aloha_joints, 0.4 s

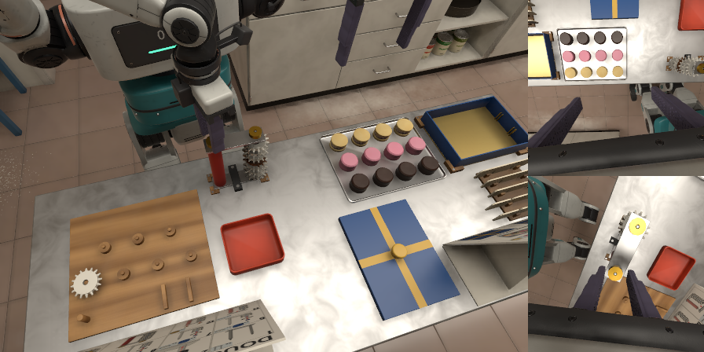R joints 151 3 -124 100 -28 68 145, 345 10 1063, 0 0 -100, 99 15 0, 40. L joints -10 127 39 99 132 -106 32, 350 343 1181, 0 0 -100, 0 -100 0, 128. Torso joints 330. Base. Camera 741 -61 1573, -46 22 -86, 40 92 2
[-0.173, 2.221, 0.689, 1.727, 2.306, -1.842, 0.551, 1.00, 2.632, 0.049, -2.157, 1.745, -0.483, 1.182, 2.531, 0.31, 0.330, 0.000, 0.000, 0.000]

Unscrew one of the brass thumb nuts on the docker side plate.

[-0.174, 2.221, 0.689, 1.727, 2.306, -1.842, 0.551, 1.00, 2.622, 0.045, -2.165, 1.766, -0.493, 1.150, 2.538, 0.31, 0.330, 0.000, 0.000, 0.000]
